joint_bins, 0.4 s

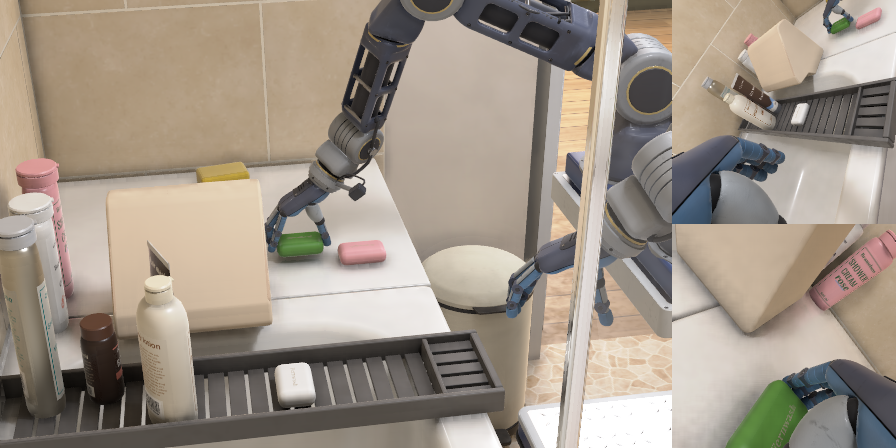R joints 7 58 -17 106 133 30 -141, 731 -276 31, 0 0 -100, 100 0 0, 81, tips 13 -8 104, 18 88 105, 3 83 105, -11 83 102. L joints 116 48 84 131 -27 29 -50, 489 342 248, 0 0 -100, -87 50 0, 81, tips 13 10 103, 18 -89 104, 3 -89 105, -11 -90 102. Torso joints 379. Camera 869 1282 869, -12 -88 -46, -99 14 -2

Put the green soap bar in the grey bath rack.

123 107 129 148 115 129 125 208 128 128 128 128 128 128 128 128 128 128 128 128 128 128 128 128 128 128 128 255 128 128 128 128 128 128 128 128 128 128 128 128 128
